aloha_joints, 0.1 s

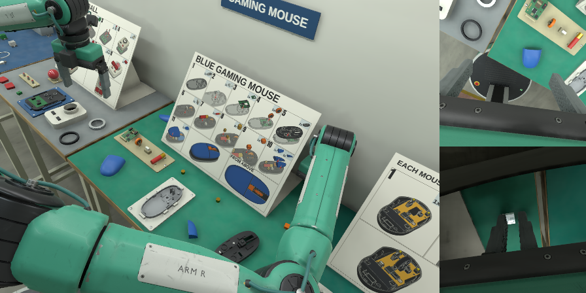R joints 35 68 -24 77 -111 98 -161, 546 -661 820, 0 0 -100, -39 -92 0, 16. L joints 93 15 -74 101 -84 106 -93, 500 -23 1023, 0 0 -100, 0 -100 0, 110. Torso joints 544. Camera -54 -566 1478, 71 21 -67, 35 -94 7
[1.628, 0.258, -1.296, 1.762, -1.460, 1.844, -1.615, 1.00, 0.616, 1.182, -0.416, 1.342, -1.941, 1.711, -2.808, 0.15, 0.544]

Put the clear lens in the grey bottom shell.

[1.628, 0.258, -1.296, 1.762, -1.460, 1.844, -1.615, 1.00, 0.615, 1.181, -0.417, 1.338, -1.942, 1.707, -2.812, 0.15, 0.544]
